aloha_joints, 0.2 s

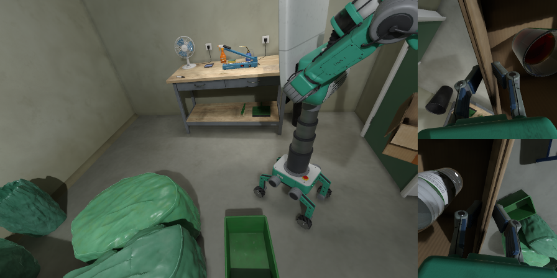R joints 143 7 19 99 -23 -49 27, 517 -208 1073, -1 0 -100, 1 -100 0, 20. L joints 126 16 52 93 -54 -66 59, 516 113 1072, 0 1 -100, 1 -100 -1, 17. Torso joints 368. Base. Camera 361 -1080 1606, -64 46 -62, 67 73 -16
[2.194, 0.272, 0.912, 1.630, -0.945, -1.159, 1.024, 0.15, 2.495, 0.126, 0.338, 1.729, -0.396, -0.859, 0.463, 0.17, 0.368, 0.000, 0.000, 0.000]

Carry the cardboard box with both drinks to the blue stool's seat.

[2.199, 0.274, 0.914, 1.636, -0.945, -1.159, 1.026, 0.00, 2.502, 0.128, 0.338, 1.735, -0.396, -0.859, 0.464, 0.00, 0.368, 0.063, 0.000, -0.081]
